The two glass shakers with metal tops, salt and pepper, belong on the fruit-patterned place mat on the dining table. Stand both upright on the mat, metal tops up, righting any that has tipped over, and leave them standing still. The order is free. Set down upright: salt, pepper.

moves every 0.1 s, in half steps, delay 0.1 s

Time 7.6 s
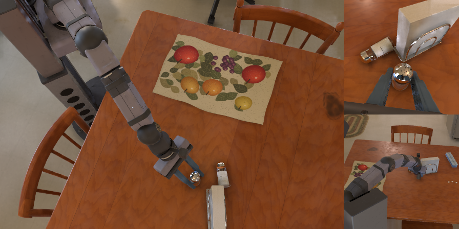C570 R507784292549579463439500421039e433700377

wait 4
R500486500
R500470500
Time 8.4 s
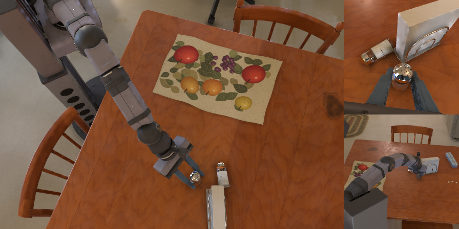C570 R507781291549579463439500421039e433698378

R500456500
R500468500
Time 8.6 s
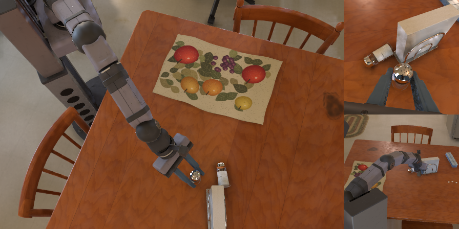C570 R507776291549579463439500421039e432695378

R500482500
hold
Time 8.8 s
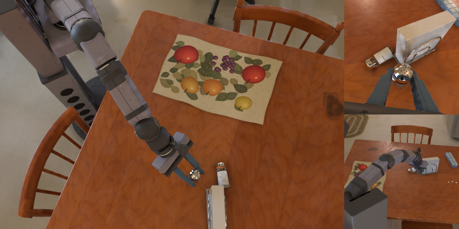C570 R507772292549579463439500421039e432693379

hold
hold
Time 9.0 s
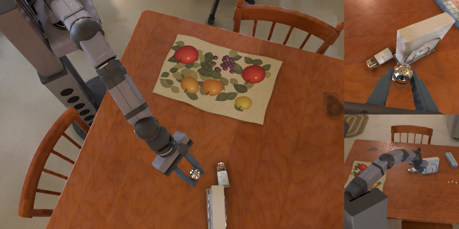C570 R507771292549579463439500421039e432693379

R512486514
R525472529
R540464553
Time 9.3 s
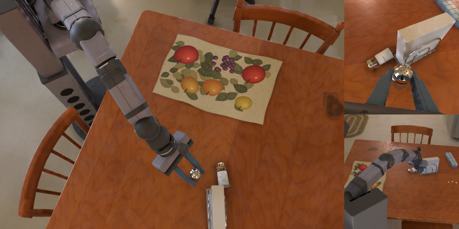C570 R508770293549579463439501420039e432692380

R552466571
R562472581
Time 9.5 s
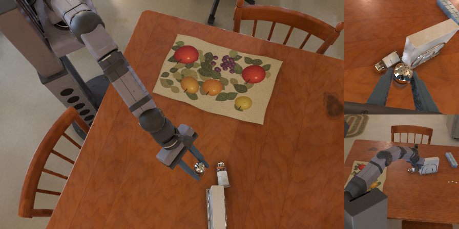C570 R512766298549579463439500421039e434688383

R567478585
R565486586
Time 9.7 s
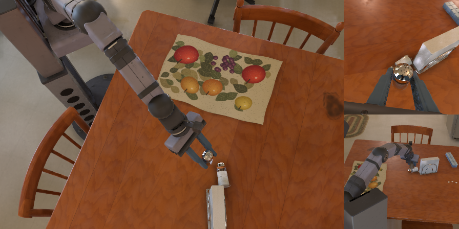C570 R519763307549579463439500421039e436683388

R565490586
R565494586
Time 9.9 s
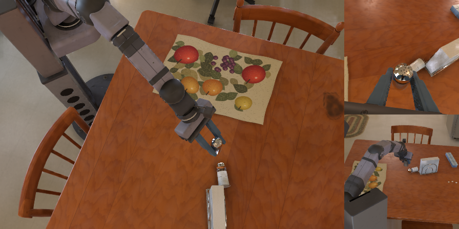C570 R526762317549579462439500421039e439681393

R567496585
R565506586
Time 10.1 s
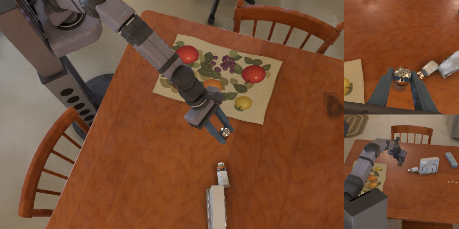C570 R533760326549579462439500421022e442679398

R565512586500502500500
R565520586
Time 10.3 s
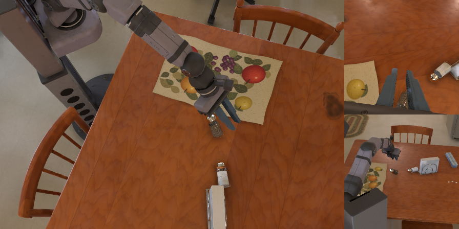C570 R540761336549579463439500421020e446680402

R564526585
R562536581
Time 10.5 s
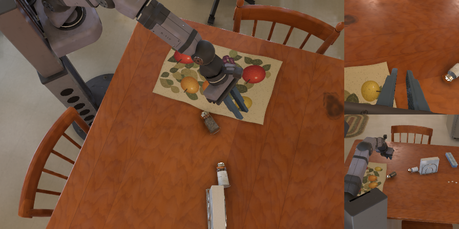C570 R548763345549579462438500421020e450682407

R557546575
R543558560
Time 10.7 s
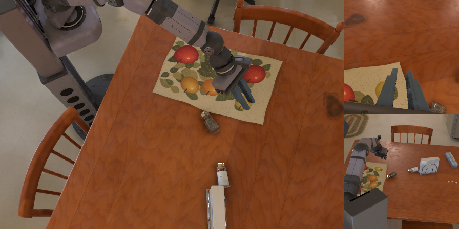C570 R555767355548579462438500421020e454686411

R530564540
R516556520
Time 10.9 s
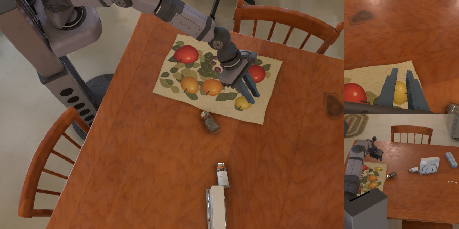C570 R560773362548579462438500421020e458691413

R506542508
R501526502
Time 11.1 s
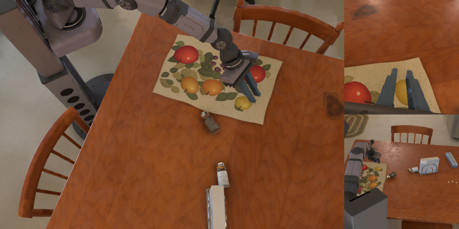C570 R561780364548579462438500421020e460695414

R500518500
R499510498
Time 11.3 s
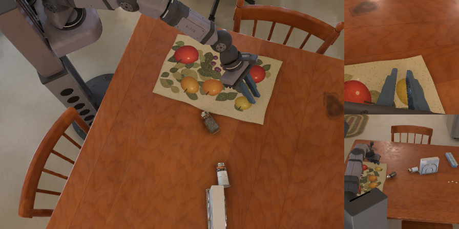C570 R562783365549579462438500421020e461697414

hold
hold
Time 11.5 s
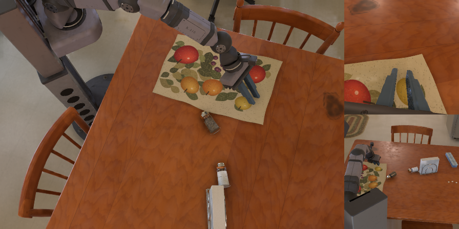C570 R562784365549579462438500421020e461698414

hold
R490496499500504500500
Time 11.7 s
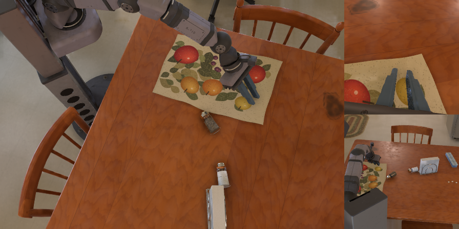C570 R562784364549579462438500421020e461698414

R476490497499506498500
R462480497498508497500
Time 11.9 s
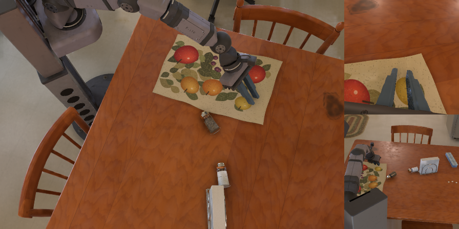C570 R561784364548579461437500422020e461697414

R451476495495512496508
R442474493495514496500
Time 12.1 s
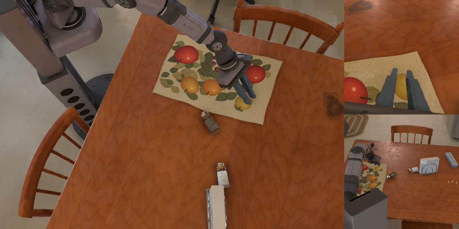C570 R557782364548578459435500424020e459691415

R438476494495516496515
R434474491495518496500
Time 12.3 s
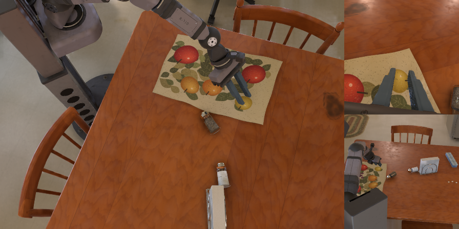C570 R551779363547576455432500427028e456685416

R431472491495518496516
R421472486492520496500
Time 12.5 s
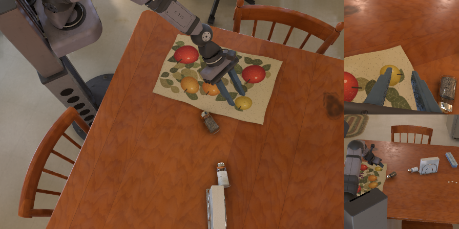C570 R543776362546574451427500432044e452679417

R412472480492522496517
R409476477494522494500
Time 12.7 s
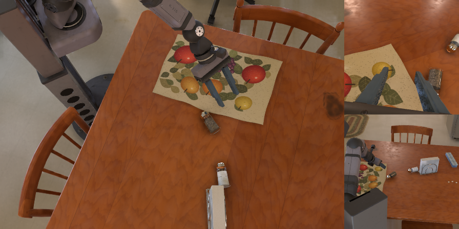C570 R535773361543572446422499437060e448673418

R413486472494522494500
R441504470495518496500
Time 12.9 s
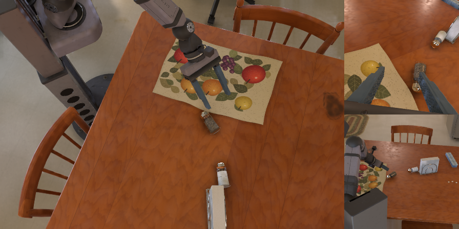C570 R525770358541570441418500443076e444668419

R474518472496512498500
R490516482497506499500
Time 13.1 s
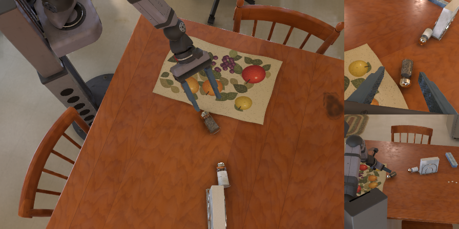C570 R517770355538568437414501449076e442666419

hold
R498500501
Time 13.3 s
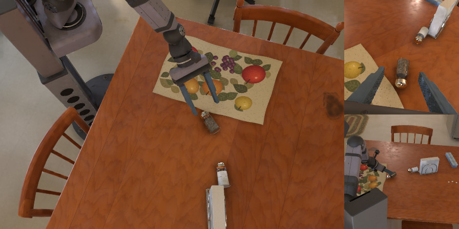C570 R516772353537567435413500451076e443668418

hold
R502504499
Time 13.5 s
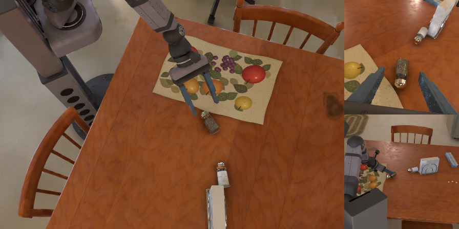C570 R516772353537567435413500451076e443668418

R503514491
R505528479
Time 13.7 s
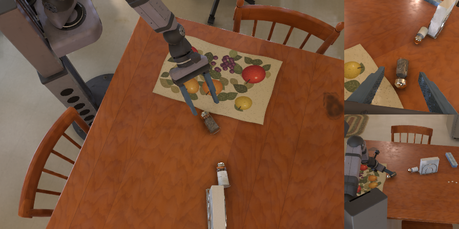C570 R516772353536567435413500451076e443668418

R510544469500498500500
R515552466500496500500
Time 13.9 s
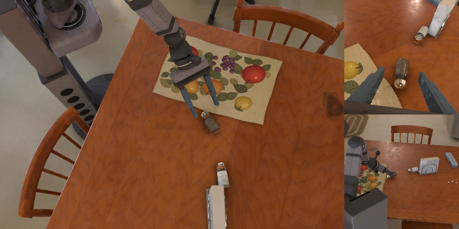C570 R517775351536567435413500451076e445670416

R516548470
R512538475
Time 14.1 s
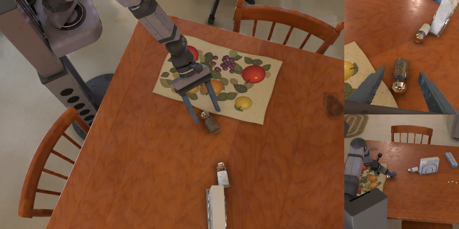C570 R519781347537567435413500450076e448675413

R509526482
R507518488
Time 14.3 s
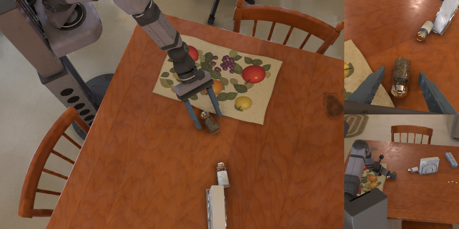C570 R520785344537567436413500450076e450679411

R504508495
R502502499
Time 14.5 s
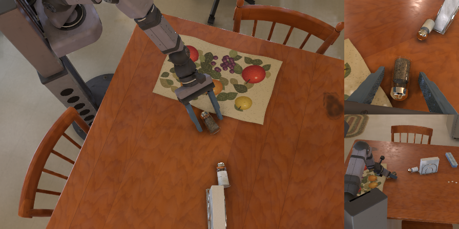C570 R521788343537567436413500450076e451681409

hold
R500500500500500500460
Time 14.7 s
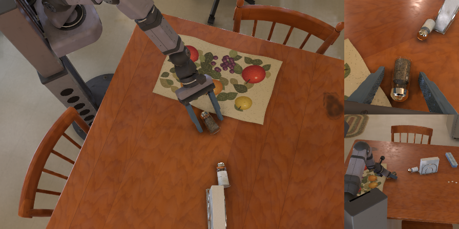C570 R521788342537567436413500450076e451681409

R500500500500500500460
R500500500500500500460
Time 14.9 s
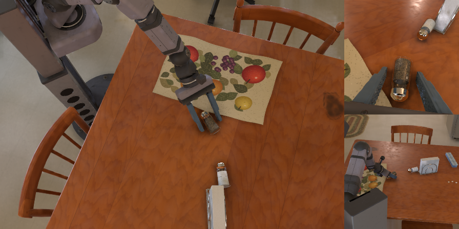C570 R521788342537567436413500450050e451681409

R500500500500500500481
hold
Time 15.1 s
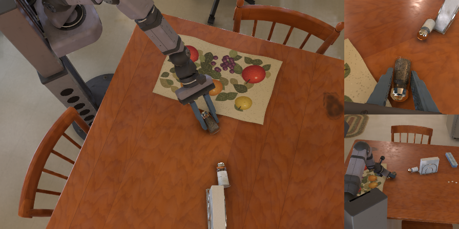C570 R521788342537567436413500450038e451681409

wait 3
R500486500
R498470501
R496458505
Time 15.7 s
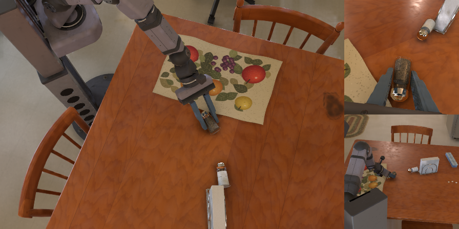C570 R521787342537567436414500450038e450681410

R497452507
R499458506
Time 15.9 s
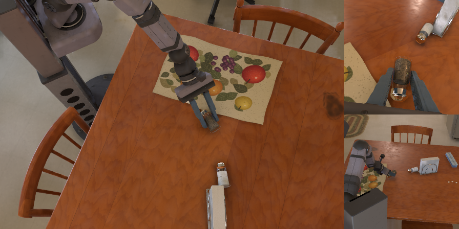C570 R521782343538567436413500450038e449678410

R499470503
R500484500
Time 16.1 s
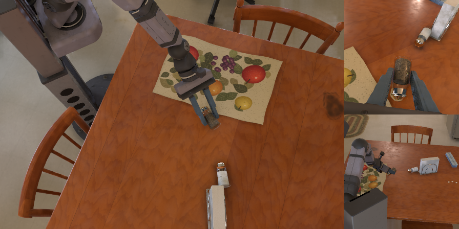C570 R520778344538567436414500450038e447674412

R500494500
R500498500
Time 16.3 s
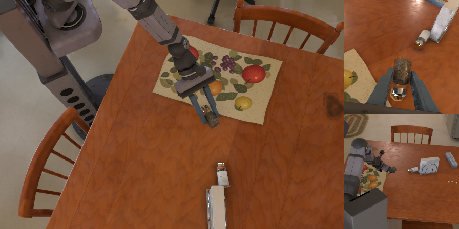C570 R520776344537567436414500450038e446673412

hold
hold
R499498506503500501500
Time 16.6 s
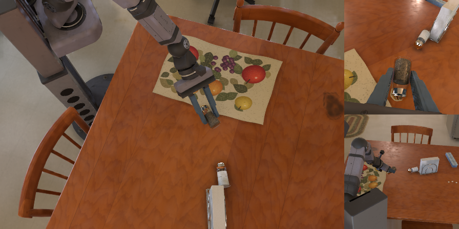C570 R520775344537567436413500450038e446673412

R498496511507502503500
R495494518512504504500
